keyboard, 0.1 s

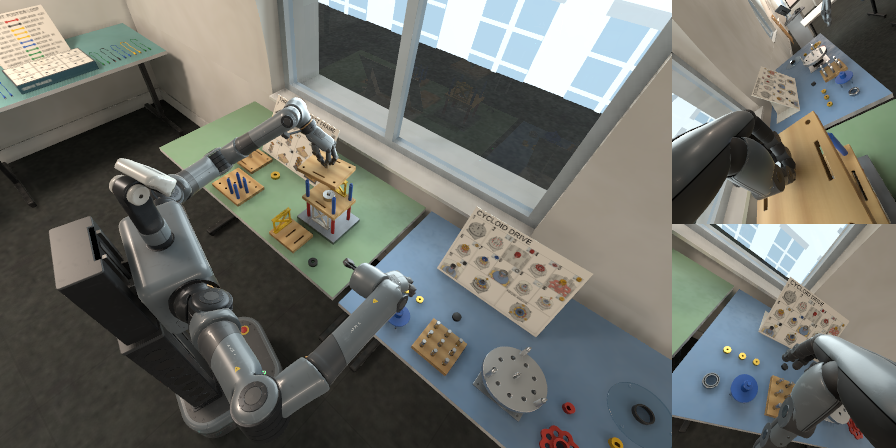R 177 903 473, 0 100 0, 85 0 52, 96, tips 17 -13 122, 29 106 123, 6 107 125, -18 107 121. L -15 872 1008, 11 99 1, -90 9 44, 0, tips 17 -39 122, 24 -48 121, 6 -62 125, -14 -43 57. Base. Camera 1207, 2 78 63, 100 -3 0

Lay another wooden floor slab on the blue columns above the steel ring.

L> d4 f10 s3 e2
